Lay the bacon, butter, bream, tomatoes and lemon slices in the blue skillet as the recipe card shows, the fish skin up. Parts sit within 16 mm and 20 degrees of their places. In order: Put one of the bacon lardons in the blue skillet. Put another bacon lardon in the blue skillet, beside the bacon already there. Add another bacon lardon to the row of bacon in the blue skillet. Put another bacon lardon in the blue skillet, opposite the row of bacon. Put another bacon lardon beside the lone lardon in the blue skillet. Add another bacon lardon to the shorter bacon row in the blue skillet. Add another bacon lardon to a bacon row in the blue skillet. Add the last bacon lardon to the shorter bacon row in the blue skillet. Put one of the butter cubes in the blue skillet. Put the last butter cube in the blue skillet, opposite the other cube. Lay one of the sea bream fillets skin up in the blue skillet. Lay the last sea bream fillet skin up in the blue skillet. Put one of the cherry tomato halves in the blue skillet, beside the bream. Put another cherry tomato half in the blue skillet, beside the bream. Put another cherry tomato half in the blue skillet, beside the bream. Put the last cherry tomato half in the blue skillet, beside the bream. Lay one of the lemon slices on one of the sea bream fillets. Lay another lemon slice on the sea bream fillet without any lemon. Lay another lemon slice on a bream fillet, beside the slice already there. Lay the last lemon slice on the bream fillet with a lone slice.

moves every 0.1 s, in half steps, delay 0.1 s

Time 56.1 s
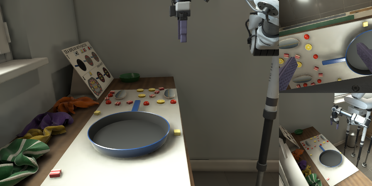C518 R538524465500600500492500400110e582492391

hold
B502503500
B507510499
B514519498
B520527497
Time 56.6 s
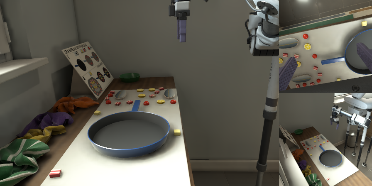C518 R536523462500600500492500400110e579492388

B524534496
B526537495
B526537495
B524533496
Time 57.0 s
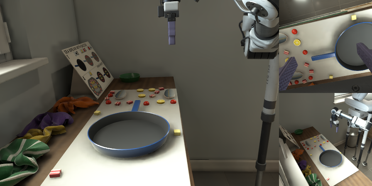C518 R524524450500600500490500400110e567492375

B519526497
B513518498
B506509499
hold
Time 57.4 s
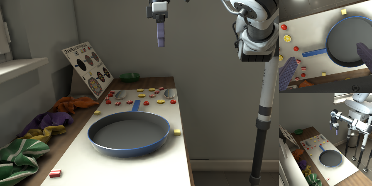C518 R517524443500600500490500401110e559492368

hold
hold
hold
hold
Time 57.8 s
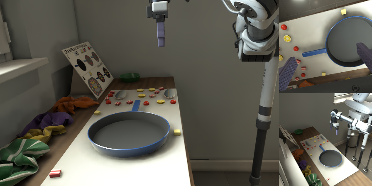C518 R517524444500600500490500401110e560492368

hold
R491510515500494500460
R481522530500488500460
R470536549500482500460
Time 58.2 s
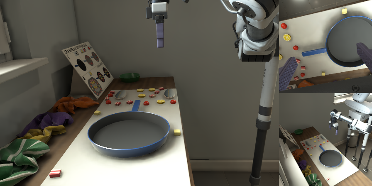C518 R516526447500600500494500400110e557491370

R461546560500476500500
R454558572500470500460e424512545
R449566581500468502460e414520554
R445572587502466502460e407538560
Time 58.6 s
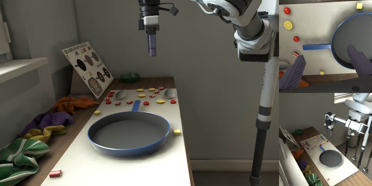C518 R507537461501600500513500401063e543492379

R445572587500464502500e413538564
R445576585500464500500
R445578583500466502500
R449580579502466502500
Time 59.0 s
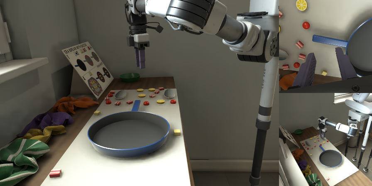C518 R495553478501600499538499407037e527498394

R452584576502464502500
R454588572502464502500
R460588568500466502500
R468582553500470502500
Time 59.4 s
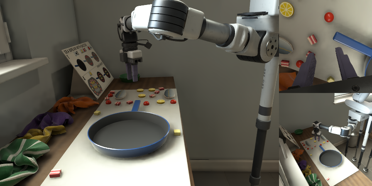C518 R486570493500600500559499419037e516504408

R475574538502474502500
R484560521502480502500
R491544511500488500500
R496522504500494500500
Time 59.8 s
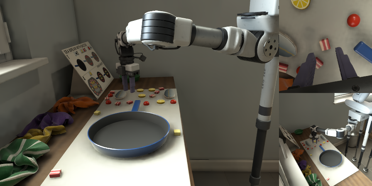C518 R483583498500600500570500429037e512510414

R498508502
hold
hold
R500514498
R500530496
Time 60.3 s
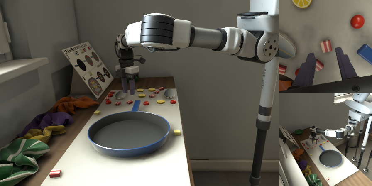C518 R482584499500600500571500430037e512511415

R500544498
R500546498
R498540500
R498528500
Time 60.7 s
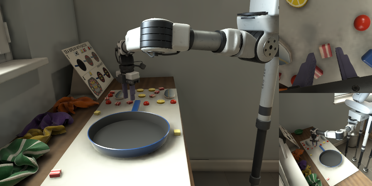C518 R482593498500600500571500430037e511516415

R500514500
hold
hold
R500500500
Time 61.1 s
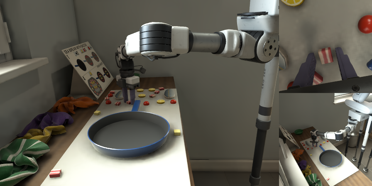C518 R482596498500600500571500429037e511517415

R500500500500500500481
hold
hold
hold
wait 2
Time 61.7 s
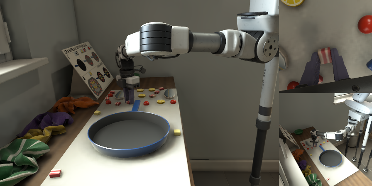C518 R482596498500600500571500429021e511517415

R500498500
R502482496
R503464488500498500500
R507452463500492500500
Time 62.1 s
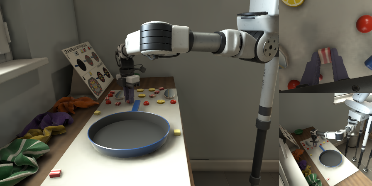C518 R483592497500600500571500430021e512515414

R513450437500484500500
R520454410500478500500
R525462391500476500500
R528474381500476500500
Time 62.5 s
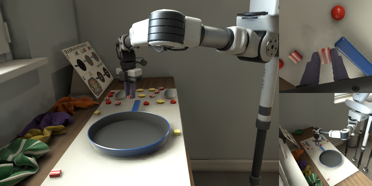C518 R486583480499600500580500440021e520508398

R527482377500476500500
R527486377500476498500
R525490377500476498500
R526494379500476498500
